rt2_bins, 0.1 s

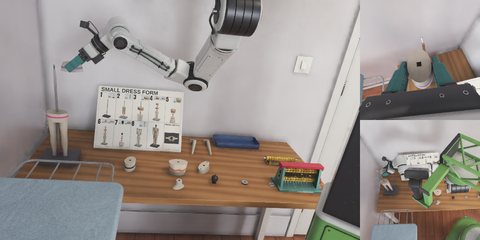R 898 115 423, 64 40 -66, 54 -84 0, 51. Base. Camera -2 776 683, 48 -79 -38, -82 -56 10

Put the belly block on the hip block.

0 139 134 133 129 128 132 143 128 128 128
